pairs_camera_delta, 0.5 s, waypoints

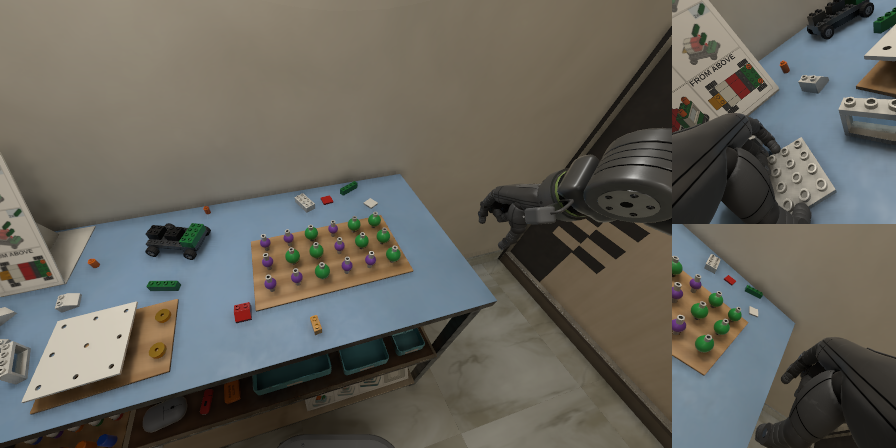R 270 11 442, 1 70 71, -17 -70 69, 30, tips 13 10 105, 12 69 105, 5 36 63, -8 34 55, -18 33 50. L -671 248 480, 26 68 69, -3 72 -69, 37, tips 14 -5 95, 12 -73 96, 5 -36 56, -8 -34 50, -18 -34 45. Base. Head 0 46. Camera 523, 0 -70 -72

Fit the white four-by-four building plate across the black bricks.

R: position x=-1 y=+0 z=+0 grip=+1 thumb thumb_x=+0 thumb_y=+0 thumb_z=+0 index index_x=+0 index_y=+0 index_z=+0 middle middle_x=+0 middle_y=+0 middle_z=+0 ring ring_x=+0 ring_y=+0 ring_z=-1 little little_x=+0 little_y=+0 little_z=+0 | L: position x=+13 y=-51 z=-47 rotation rx=-0.1 ry=+0.3 rz=+0.3 grip=-16 thumb thumb_x=+0 thumb_y=-7 thumb_z=-1 index index_x=+0 index_y=+6 index_z=+0 middle middle_x=+0 middle_y=-1 middle_z=-1 ring ring_x=+0 ring_y=-1 ring_z=-1 little little_x=+0 little_y=-1 little_z=-1 | base forward=+0 left=+0 turn_left=+0.0
